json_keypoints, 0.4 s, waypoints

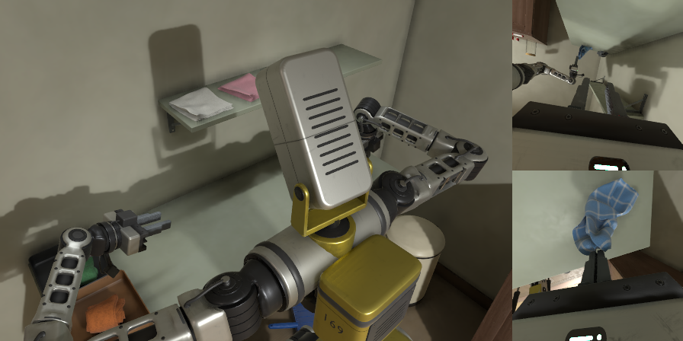R 301 -499 138, 4 -24 -97, -4 -97 23, 2. L 398 173 219, 9 -95 -31, 100 9 0, 30. Base. Camera -303 468 917, 61 -52 -60, -65 -76 0
{"right": {"points": [296.6, -471.1, 254.2, 301.9, -488.7, 135.1, 300.9, -510.0, 140.2]}, "left": {"points": [387.9, 287.2, 256.4, 423.0, 175.7, 219.5, 373.3, 171.2, 219.5]}, "base": [0.0, 0.0, 0.000]}

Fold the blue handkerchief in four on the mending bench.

{"right": {"points": [308.4, -406.5, 287.7, 316.6, -429.7, 169.6, 315.2, -453.7, 176.9]}, "left": {"points": [388.1, 287.2, 256.5, 423.1, 175.7, 219.6, 373.5, 171.2, 219.6]}}
